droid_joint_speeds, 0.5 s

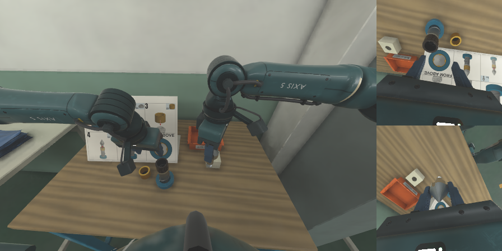R joints 105 26 -87 114 -74 93 -157, 356 -49 217, 1 0 -100, -91 41 0, 40. L joints 107 48 -96 135 -98 84 -98, 378 142 181, 34 -3 -94, 9 100 0, 63. Torso joints 354. Base. Camera 116 4 495, 79 4 -61, 5 -100 0

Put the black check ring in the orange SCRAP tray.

[0.01, 0.24, 0.01, 0.16, 0.03, 0.04, -0.04, 0.73, -0.22, -0.22, -0.21, -0.04, -0.37, -0.12, 0.23, 0.43, -0.004, 0.000, 0.000, 0.000]
